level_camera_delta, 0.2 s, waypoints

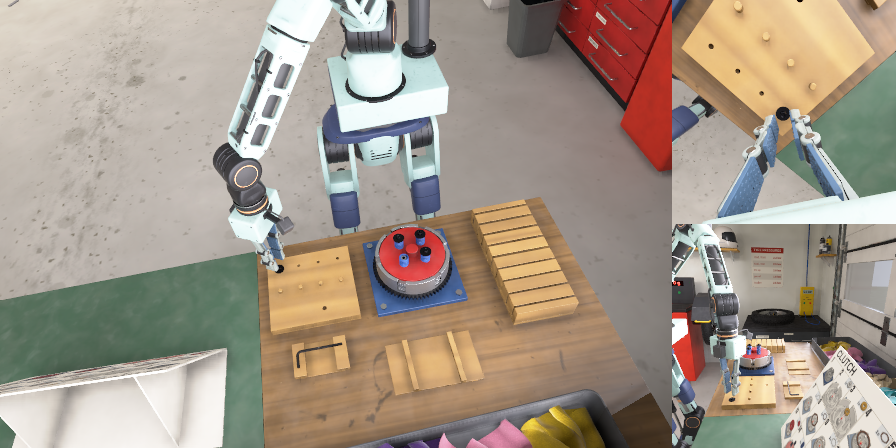R -246 834 592, 0 100 0, -38 0 -93, 20. Base. Camera 903, -10 77 62, 99 13 0

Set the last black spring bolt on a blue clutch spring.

R501518501 B500500500
